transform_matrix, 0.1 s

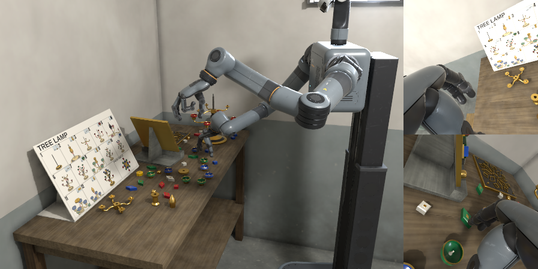R 605 -239 66, -1 0 -100, 63 -77 -1, 90, tips 17 -5 124, 28 100 125, 6 103 125, -13 40 66. L 620 295 426, 3 -1 -100, -96 -27 -2, 58, tips 17 -10 123, 27 -84 124, 6 -84 124, -13 -40 66. Base. Camera 476 1567 810, 8 -94 -34, -100 -7 -2
right matrix: 0.775 0.632 -0.009 0.605 0.632 -0.775 0.003 -0.239 -0.005 -0.008 -1.000 0.066; gripper: 0.090; thumb: 0.017 -0.005 0.124; index: 0.028 0.100 0.125; middle: 0.006 0.103 0.125; ring: -0.013 0.040 0.066
left matrix: 0.266 -0.964 0.028 0.620 -0.964 -0.266 -0.013 0.295 0.020 -0.024 -1.000 0.426; gripper: 0.058; thumb: 0.017 -0.010 0.123; index: 0.027 -0.084 0.124; middle: 0.006 -0.084 0.124; ring: -0.013 -0.040 0.066
base: 0.000 0.000 0.000

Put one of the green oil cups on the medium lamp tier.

right matrix: 0.774 0.633 -0.008 0.607 0.633 -0.774 0.003 -0.238 -0.004 -0.007 -1.000 0.063; gripper: 0.070; thumb: 0.017 0.007 0.124; index: 0.027 0.091 0.124; middle: 0.006 0.092 0.125
left middle: 0.006 -0.085 0.124
